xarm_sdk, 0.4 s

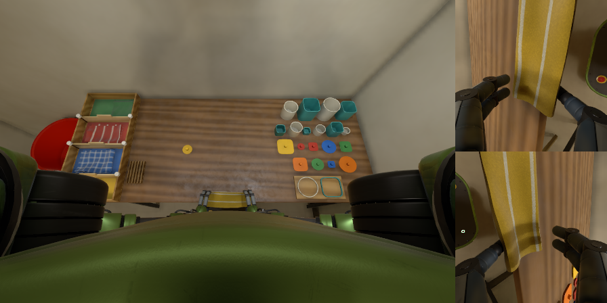R 196 -95 25, 71 17 -69, 70 0 72, 66, tips 0 -42 145, 12 41 147, -12 41 147. L 197 102 9, 72 -18 -67, -68 1 -73, 66, tips 0 42 146, 12 -40 146, -12 -41 146. Base. Head 0 69. Camera 87 0 963, 36 0 -93, 0 -100 0
right.set_servo_cartesian([195.5, -94.8, 24.5, 133.7, -6.8, 97.0])
right.set_gripper_position(443)
right.move_thumb(0.0, -42.0, 145.3)
right.move_index(11.5, 40.8, 146.7)
right.move_middle(-11.5, 40.7, 146.7)
left.set_servo_cartesian([196.7, 101.7, 9.1, -132.7, -6.6, -97.6])
left.set_gripper_position(442)
left.move_thumb(0.0, 42.1, 145.5)
left.move_index(11.5, -40.5, 146.4)
left.move_middle(-11.5, -40.6, 146.4)
base.move(0.0, 0.0, 0.0)
head.move(0.0, 68.8)

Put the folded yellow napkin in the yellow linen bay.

right.set_servo_cartesian([195.4, -94.7, 28.3, 133.7, -6.8, 97.0])
right.set_gripper_position(444)
right.move_thumb(0.0, -42.3, 145.3)
right.move_index(11.5, 40.6, 146.7)
right.move_middle(-11.5, 41.0, 146.7)
left.set_servo_cartesian([196.1, 101.6, 20.6, -133.0, -6.7, -97.6])
left.set_gripper_position(446)
left.move_thumb(0.0, 42.4, 145.5)
left.move_index(11.5, -40.8, 146.4)
left.move_middle(-11.5, -41.0, 146.4)
base.move(0.1, 0.1, 0.0)
head.move(0.0, 68.7)
